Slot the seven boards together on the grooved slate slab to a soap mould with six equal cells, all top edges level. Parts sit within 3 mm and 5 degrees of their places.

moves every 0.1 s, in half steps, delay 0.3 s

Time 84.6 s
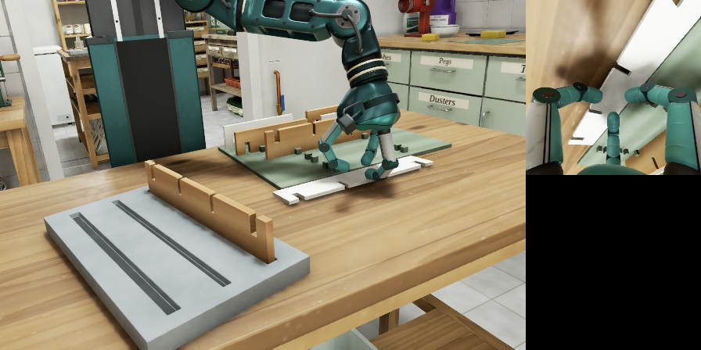C521 R535566423492598516455482587035t500475636i523513636m477513637e472487452

hold
R501502497
R502504495
R502506495
R503508496
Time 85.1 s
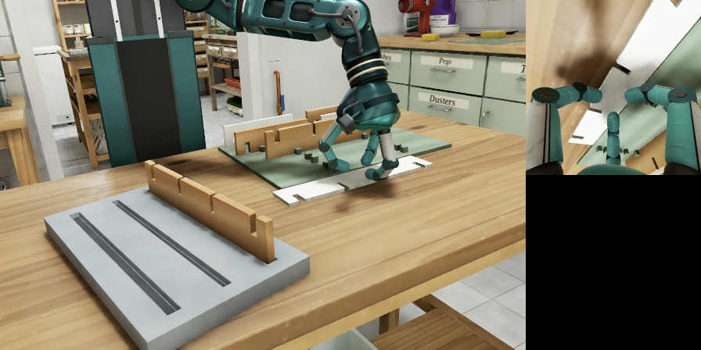C521 R535566423492598516454483587036t500474636i523513636m477513637e473487452

R502508499
R500506500
R498506501
R498504501
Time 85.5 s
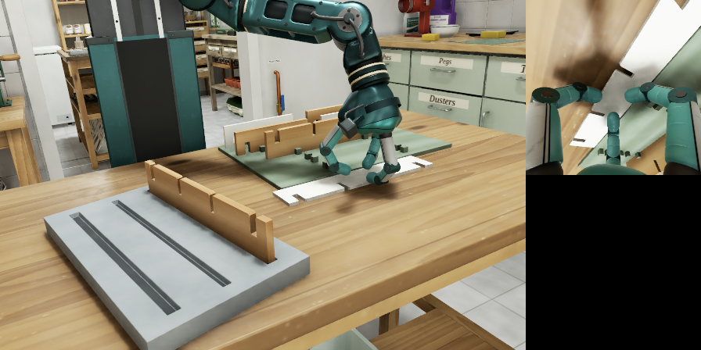C521 R536568422492598516454483587036t500474636i523513636m477513637e474486451

R500504500
hold
R498502501
R498502501
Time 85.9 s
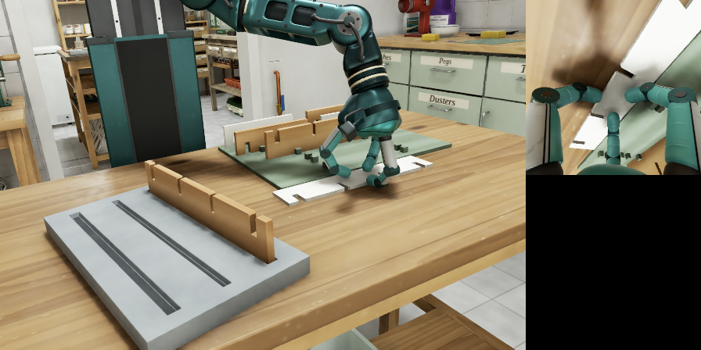C521 R535569422492598516455483587036t500474636i523513636m477513637e474486451

hold
hold
hold
R499500503
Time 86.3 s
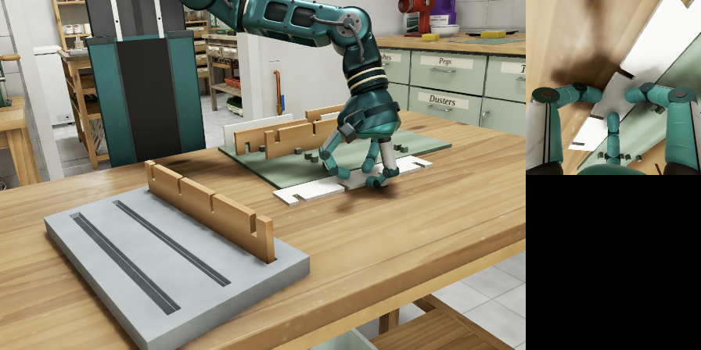C521 R535569422492598516455483587036t500474636i523513636m477513637e474486451

hold
R499500503
R499500503
R497500504
R497502504
hold
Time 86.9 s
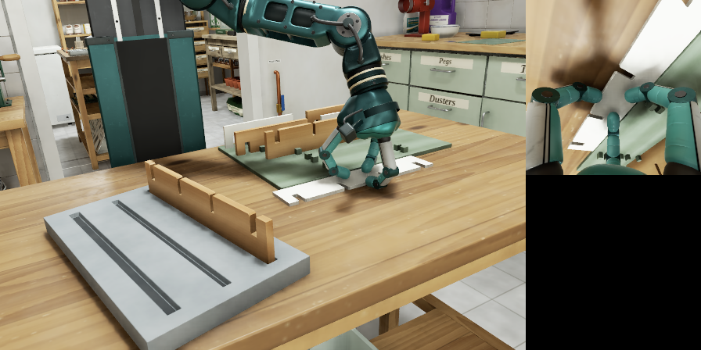C521 R535569423492598516455483587036t500474636i523513636m477513637e474486451

R500500500
hold
hold
hold
Rt500501500
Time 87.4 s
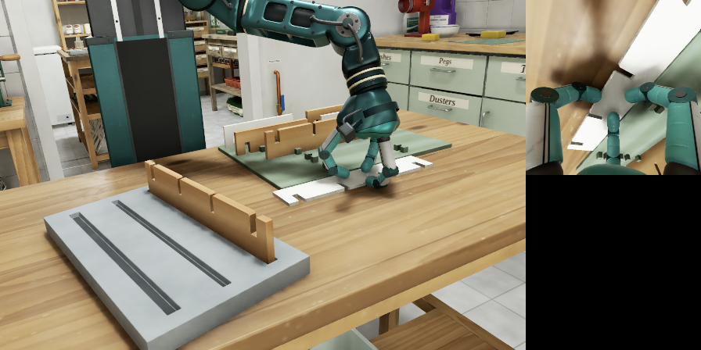C521 R535569423492598515454483587036t500473637i523513636m477513637e474486452

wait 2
R498502501t500501500
hold
R497500504
hold
R497498504
Rt500502499
R497496504
R496494505
R496492505t500503499
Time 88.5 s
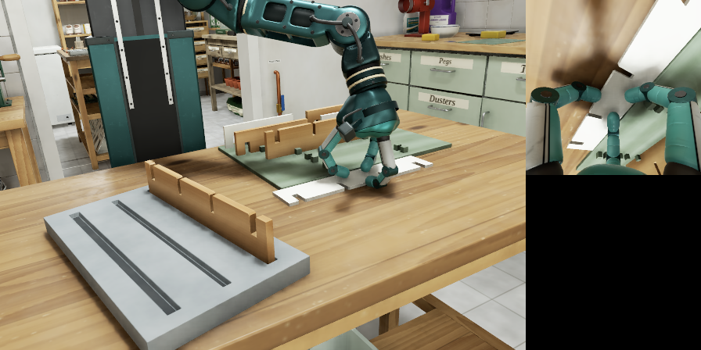C521 R535569423492598515455483587037t500472637i523513636m477513637e473486452

R497492504t500504498
R499492503
R497492504
R498490505t500504498
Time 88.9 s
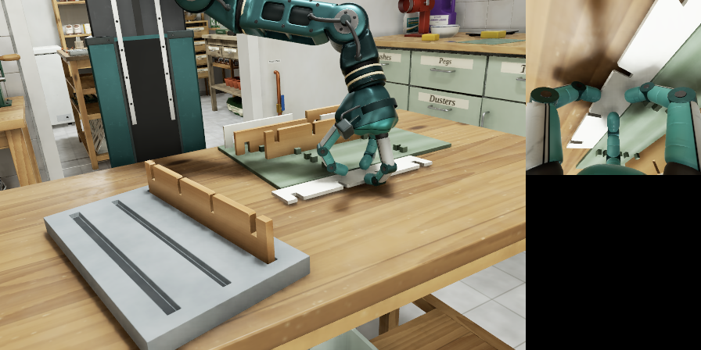C521 R534568423492598515455483587037t500472637i523513636m477513637e472487452

R497490506
R497490506
R498492508
R498492508
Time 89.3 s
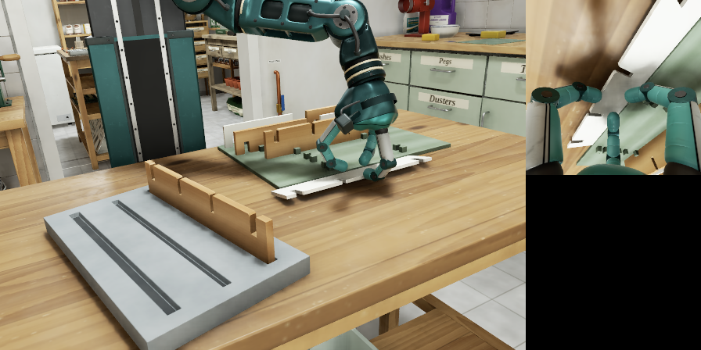C521 R534566424492598515455483587036t500474636i523513636m477513637e471487453

R498492508
R496490509
R496490509t500502500
R497492511
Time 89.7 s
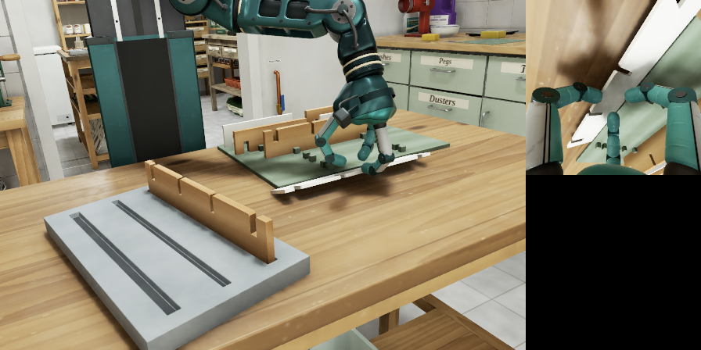C521 R534564425492599515455483587035t500475636i523513636m477513637e470488454

R497494511t500501500
R496494509
R496494509
R496496509t500501500
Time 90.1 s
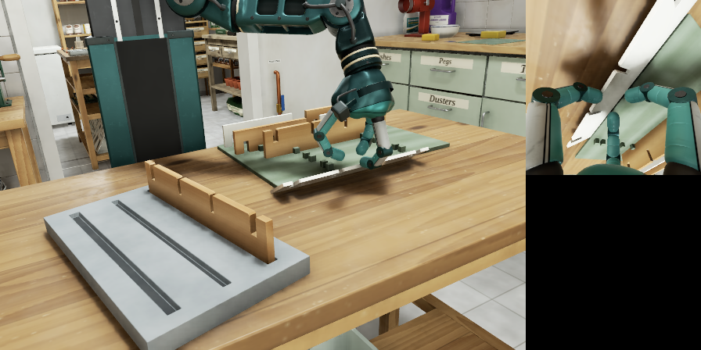C521 R533562426493599515455483587035t500475636i523513636m477513637e468489454

R497498511
R496498509
R495498507
Rt500500501
